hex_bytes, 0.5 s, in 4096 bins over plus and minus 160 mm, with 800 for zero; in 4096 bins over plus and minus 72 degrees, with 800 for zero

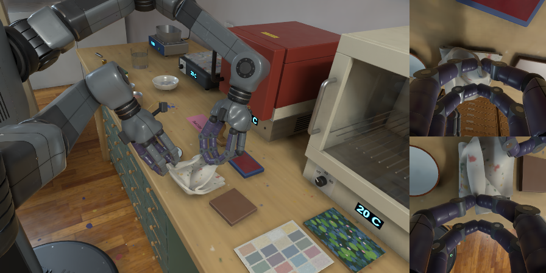R -80 507 604, 47 88 -3, 60 -34 -73, 0, tips 22 -10 174, 22 7 173, -22 6 172, -22 -6 172. L 52 501 634, -27 94 -21, 71 5 -70, 1, tips 22 11 173, 22 -9 172, -22 -7 171, -22 6 171. Camera 568, 3 56 83, 100 -5 0

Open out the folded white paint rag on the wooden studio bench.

82580975E8157C1850FFF8008008008008008008008008008008008007E581A75D78A82E6DAFFF80080080080080B7ED800800800800800800
